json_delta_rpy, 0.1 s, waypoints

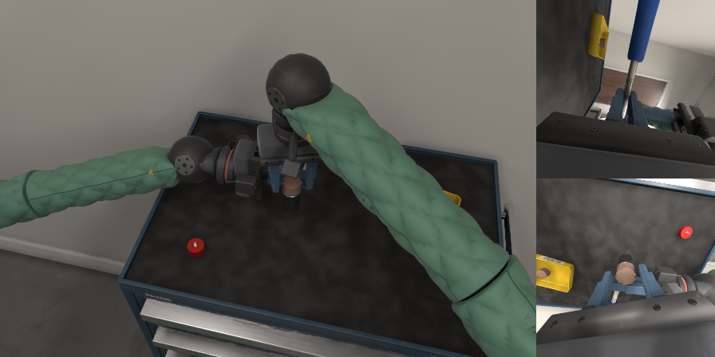R 685 -231 166, 0 0 -100, -47 88 0, 46. L 731 -235 124, 14 -99 0, 0 0 100, 10. Camera 177 -386 817, 59 23 -77, 36 -93 0

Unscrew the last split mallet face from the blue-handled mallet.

{"right": {"position": {"x": -0.7, "y": 1.1, "z": 0.3}, "rotation": {"roll": -0.1, "pitch": -0.1, "yaw": 0.5}, "grip": 0.38}, "left": {"position": {"x": 0.1, "y": -0.1, "z": 1.5}, "rotation": {"roll": -0.1, "pitch": -0.6, "yaw": 0.3}, "grip": 0.00}}
